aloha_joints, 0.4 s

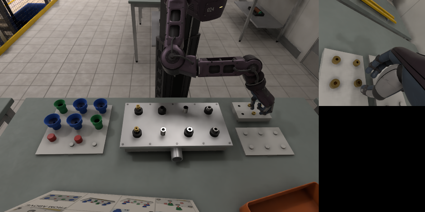R joints 42 34 -56 101 35 -66 30, 527 -75 60, 0 0 -100, 91 41 0, 22, tips 12 22 105, 20 57 106, 5 57 105, -8 34 56, -18 32 50. Torso joints 742. Base. Camera 706 -670 583, -56 38 -74, 53 85 3
[0.741, 0.598, -0.972, 1.761, 0.618, -1.148, 0.521, 0.27, 0.012, 0.022, 0.105, 0.020, 0.057, 0.106, 0.005, 0.057, 0.105, -0.008, 0.034, 0.056, -0.018, 0.032, 0.050, 0.742, 0.000, 0.000, 0.000]

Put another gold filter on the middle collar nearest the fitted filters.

[0.720, 0.588, -0.980, 1.744, 0.593, -1.123, 0.524, 0.28, 0.012, 0.023, 0.105, 0.020, 0.056, 0.106, 0.005, 0.057, 0.105, -0.008, 0.034, 0.055, -0.018, 0.032, 0.050, 0.742, 0.000, 0.000, 0.000]
